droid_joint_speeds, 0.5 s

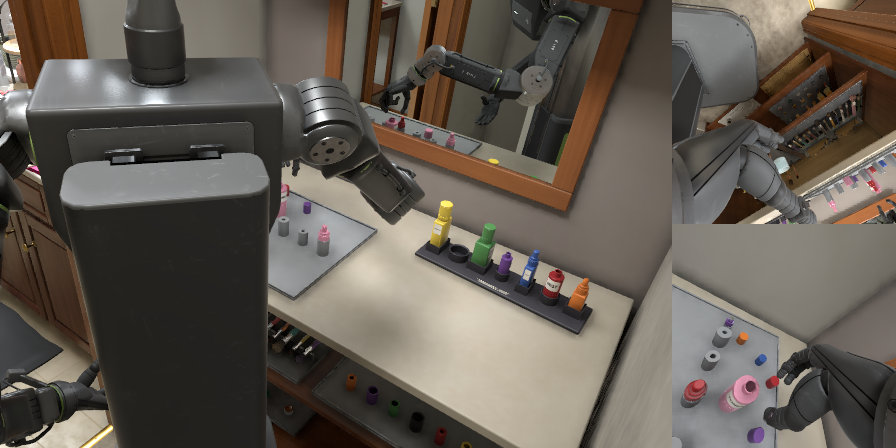R joints 25 39 -22 93 41 -66 7, 570 -288 961, -1 0 -100, 97 22 -1, 38, tips 13 14 104, 20 64 105, 6 65 105, -8 34 55, -18 33 50. L joints -54 7 2 97 107 -49 55, 147 114 815, 64 -73 22, -5 25 97, 81, tips 13 10 103, 18 -89 104, 3 -90 105, -11 -90 102, -24 -88 86. Torso joints 847. Base. Camera -620 -2 1621, 78 -28 -56, -28 -96 8

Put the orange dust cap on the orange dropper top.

[0.45, -0.57, -0.28, -0.91, -0.08, 0.30, -0.33, 0.54, 0.000, 0.000, 0.000, 0.000, 0.000, 0.000, 0.000, 0.000, 0.000, 0.000, 0.000, 0.000, 0.000, 0.000, 0.000, 0.00, 0.00, 0.00, 0.00, 0.00, 0.00, 0.00, 0.00, 0.000, 0.000, 0.000, 0.000, 0.000, 0.000, 0.000, 0.000, 0.000, 0.000, 0.000, 0.000, 0.000, 0.000, 0.000, 0.000, 0.000, 0.000, 0.000]
